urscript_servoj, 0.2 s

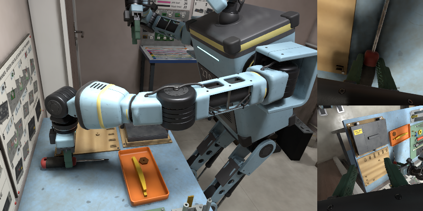R joints 112 62 -54 120 -59 90 -112, 383 -203 1165, 2 53 -85, 1 85 53, 54. L joints 106 12 -91 44 -94 82 -150, 661 153 871, 1 0 -100, 3 100 0, 26. Torso joints 433. Base. Camera 599 758 1399, -30 -82 -48, -95 29 9
servoj([1.9625, 1.0755, -0.9471, 2.0939, -1.0245, 1.5784, -1.9632]) # right
rq_move(129) # right
servoj([1.8440, 0.2041, -1.5836, 0.7595, -1.6413, 1.4291, -2.6131]) # left
rq_move(194) # left
set_torso([0.433])
set_base([0.000, 0.000, 0.0000])

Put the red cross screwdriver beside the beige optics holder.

rq_move(138) # left
set_base([0.000, 0.000, 0.0001])
